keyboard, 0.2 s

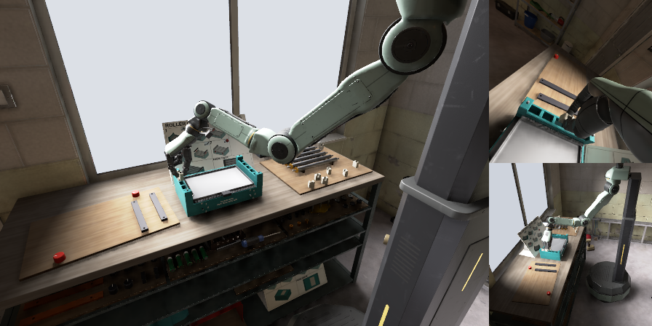R -258 485 897, 0 100 0, -95 1 -33, 0, tips 19 46 148, 21 71 150, 8 54 76, -13 51 67. Base. Camera 633, 0 44 90, 100 1 0

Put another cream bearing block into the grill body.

> a1 f7 s1
